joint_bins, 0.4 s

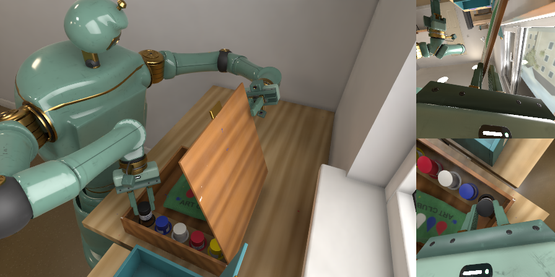R joints 121 32 -105 137 -133 110 106, 409 -144 82, 25 -19 -95, -61 -79 0, 33. L joints 94 62 -73 99 -26 55 65, 563 152 288, 12 -99 0, 93 11 34, 13. Torso joints 183. Base. Camera 778 -419 672, -40 67 -63, 85 53 1

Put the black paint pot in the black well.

124 128 124 127 123 126 130 1 128 128 128 128 128 128 128 31 128 128 128 128
